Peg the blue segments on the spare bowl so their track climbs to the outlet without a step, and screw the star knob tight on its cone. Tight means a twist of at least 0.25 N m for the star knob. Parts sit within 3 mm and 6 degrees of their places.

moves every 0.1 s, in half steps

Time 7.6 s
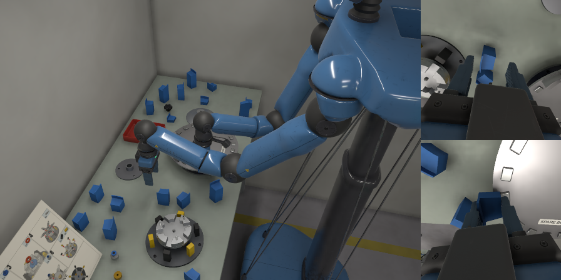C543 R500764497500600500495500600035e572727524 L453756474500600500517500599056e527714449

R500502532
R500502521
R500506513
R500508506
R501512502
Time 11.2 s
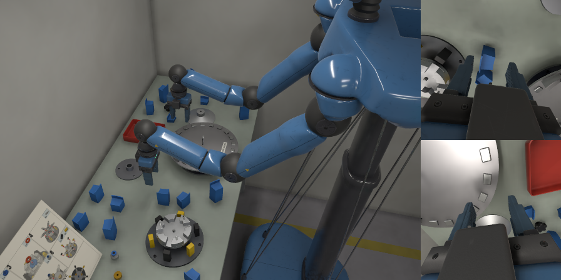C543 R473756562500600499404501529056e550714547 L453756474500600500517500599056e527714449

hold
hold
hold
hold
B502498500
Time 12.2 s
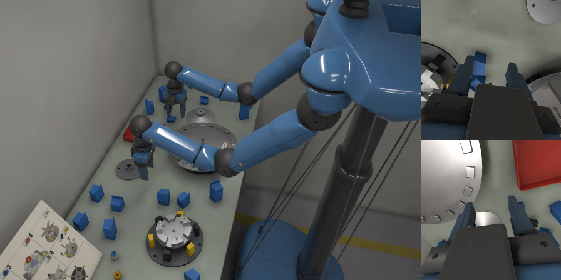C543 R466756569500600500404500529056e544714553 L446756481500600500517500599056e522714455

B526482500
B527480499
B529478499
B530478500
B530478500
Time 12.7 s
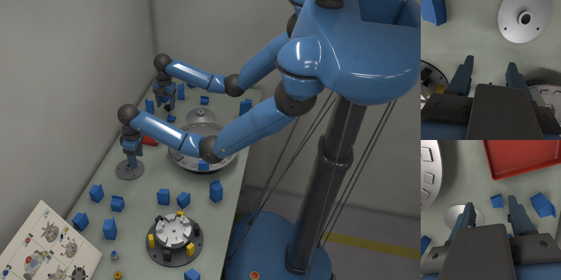C543 R454756584500600500404500529056e531714568 L433756496500600500517500599056e509714470

B530478500
B530478500
B528480500
R502500499 B525482500
B522483500
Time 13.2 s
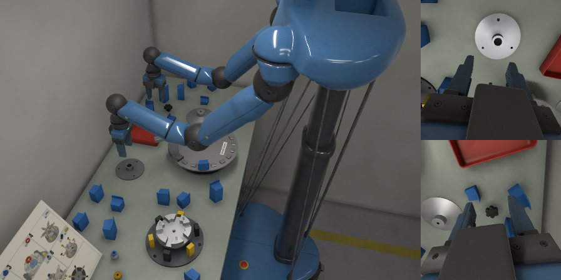C543 R441757598500600499404500529056e519714582 L421756511500600500517500599056e496714484

B519486499
B515489499
B511492500
B507495501
hold
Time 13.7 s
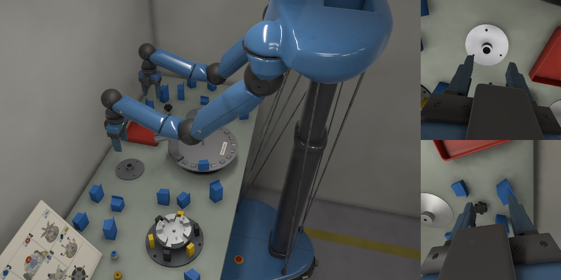C543 R436757605500600499404500529056e513714589 L415756517500600500517500599056e490713492

hold
hold
hold
hold
hold
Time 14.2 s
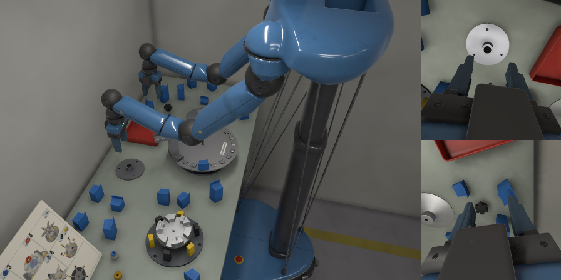C543 R436756604500600500404500529056e513714589 L416756517500600500517500599056e490714492

hold
hold
hold
R497504505500496500500 L503500476500506500500
R492512513500490500500 L502500449500514500500
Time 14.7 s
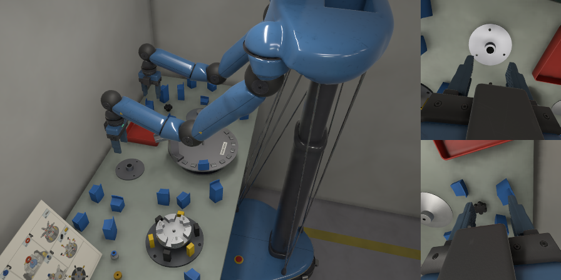C543 R435757605500600499404500527056e512714590 L416756513500600500520500598056e490714491

R485520524500478500500 L502502417500530500500
R478526530501468502500 L503504392500546500500
R478526530501468502500 L502504384500558500500
R483522525502472499500 L504504385500566500500
R487516519502480499500 L504504389500570500500
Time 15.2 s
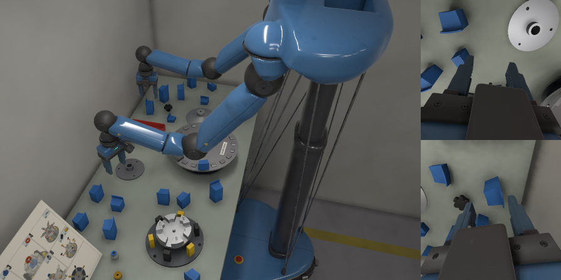C543 R430764612501600500400501500056e508710593 L417757484500600501565499576056e494718478

R492510513501490502500 L505504393498572501500
R496504508 L503502394498570501500
R501502502 L504502391498570501500
L503504386498566501500
L504506383498560501500
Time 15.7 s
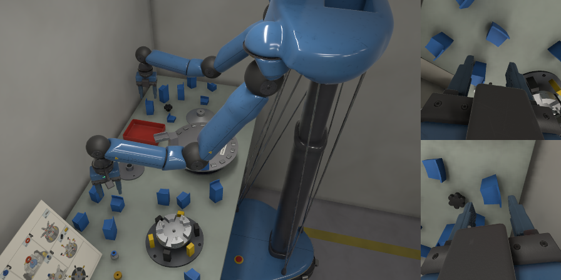C543 R430765614500600500400500498056e507709594 L417758453500600500598500521056e494719466

L503512387500546500500
L502518396500530500500
L504522427498516501500
L502522461
L499512485
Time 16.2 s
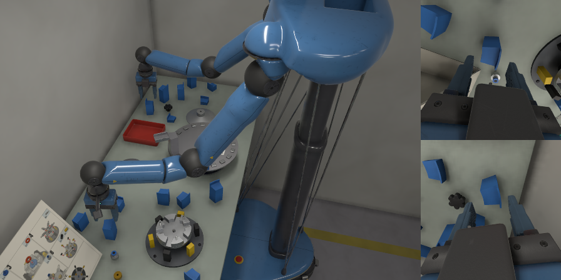C543 R429765613500600500400500498056e507709594 L418764433500600501600500501056e493717457

hold
hold
L501500502
R500504500 L502506499
R500526500 L500530500
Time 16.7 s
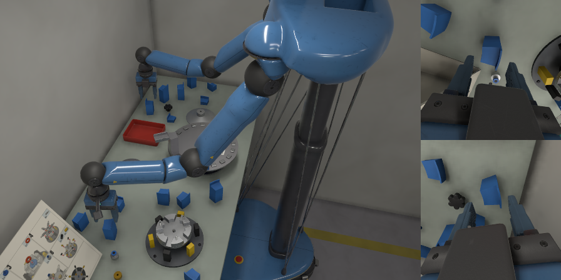C543 R429766614500600500400500498056e507709594 L418765433500600500600500501056e494717457

R498552501 L501554502
R498568501 L501570504
R500570500 L499572503
R500560500 L500560500500500500500
R500542500 L500542500
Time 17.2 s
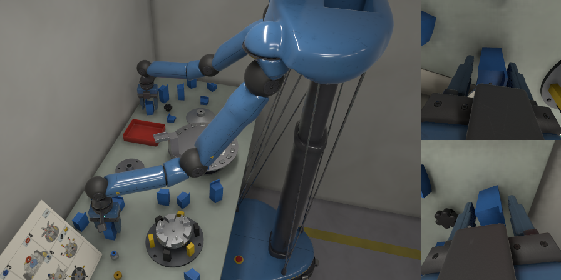C543 R429784614500600500400500498056e505707594 L418783433500600500600500501056e494717457

R500520500 L502520499
L502504499
hold
R503500501500498500460 L500498500500500500460
R502500499500498500460 L500500500500500500460
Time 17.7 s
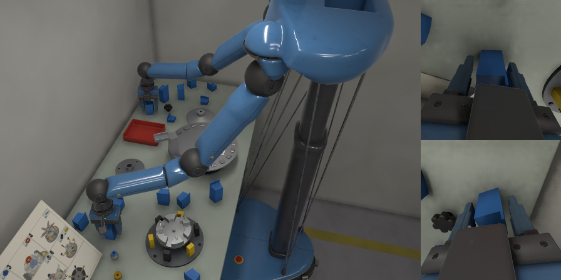C543 R429785614500600500400500497054e504706595 L418784433500600500600500501056e494717457

R500500500500500500460 L500500500500500500460
R500500500500500500460 L500500500500500500460
R500500500500500500490 L500498500500500500460
R500500500500500500490
R500500500500500500490
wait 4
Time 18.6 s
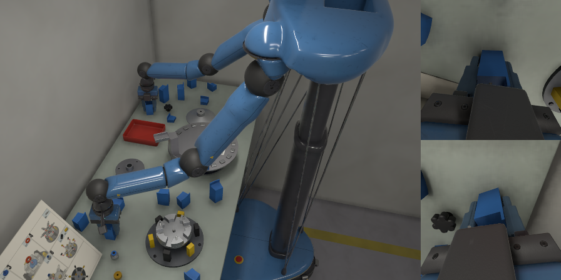C543 R429785614500600500400500497039e504706595 L418784433500600500600500501040e494717457

R503488495 L500476500
R505472490500502500500 L501446504
R510454473500506500500 L502414512
R517442456500514500500 L504392526500498500500
R521438449499528503500 L506390551499486504500
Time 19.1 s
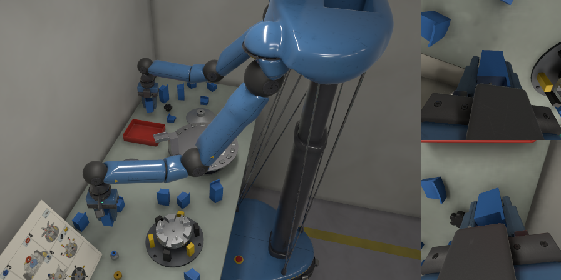C543 R432774607499600500400499506039e510712591 L418764437498600500600502503040e495718458

R520440445499542503500 L510408575499472509500
R520446445499550503500 L511438597501456510500
R519450448499554504500 L511466612504444507500
R519452448497554505500 L512484614508438504500
R518450446497552503500 L513496611509432503500
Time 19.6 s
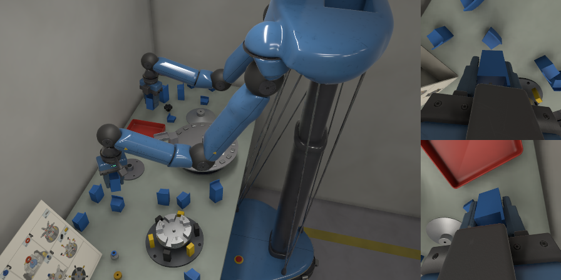C543 R437760592494600501414495551039e518718584 L421751465491600499587508549040e500722469

R517454450496542501500 L513500609511428503500
R515460455496530501500 L511500606511428501500
R512472467498518501500 L513500605511428501500
R506482481500510500500 L513500605510428499500
R504492492 L513500605512428498500
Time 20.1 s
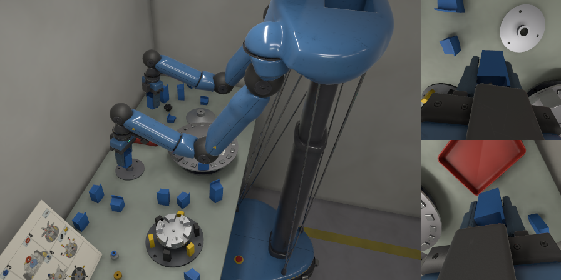C543 R440751583493600501427495568039e519720580 L424752494490600502535502594040e503724479

L512498608510428497500
L515500611508432493500
R500498500 L516500613506436492500
L515498611504444492500
L515498603502456493500
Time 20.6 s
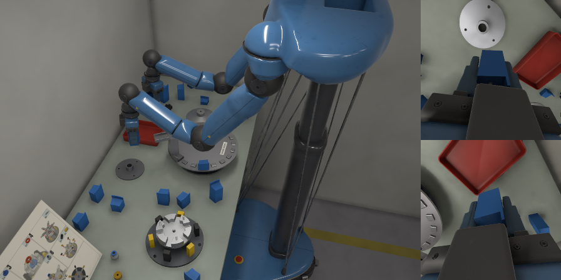C543 R440752583494600501427495568039e519720580 L428752525495600502476497597040e501721492

L510498577501472496500
L505498549502486499500
L503498522502494499500
hold
hold
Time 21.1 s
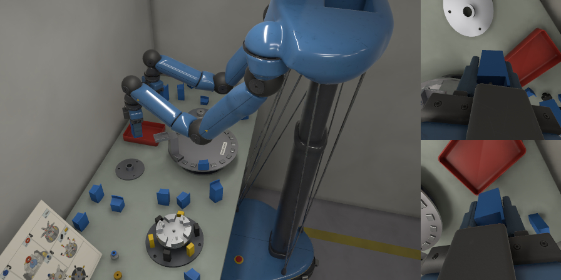C543 R440751583494600501427495568039e519720580 L430752534496600502466497594040e499718497

hold
B500500499
B498503494
B494509484
B490516472
